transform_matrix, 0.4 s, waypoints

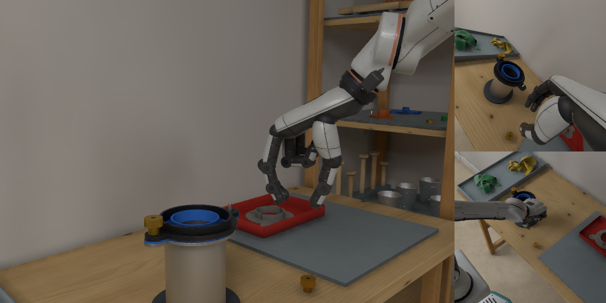R 522 -15 187, 4 1 -100, 92 39 4, 39, tips 21 36 177, 33 97 178, 9 97 178, -14 57 94, -31 56 85. Base. Camera 27 574 404, 74 -64 -18, -65 -76 0
matrix: -0.392 0.919 0.038 0.522 0.920 0.391 0.012 -0.015 -0.004 0.040 -0.999 0.187; gripper: 0.039; thumb: 0.021 0.036 0.177; index: 0.033 0.097 0.178; middle: 0.009 0.097 0.178; ring: -0.014 0.057 0.094; little: -0.031 0.056 0.085
base: 0.000 0.000 0.000

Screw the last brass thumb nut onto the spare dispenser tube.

matrix: -0.736 0.677 0.023 0.515 0.677 0.735 0.033 -0.039 0.005 0.040 -0.999 0.143; gripper: 0.040; little: -0.030 0.056 0.084
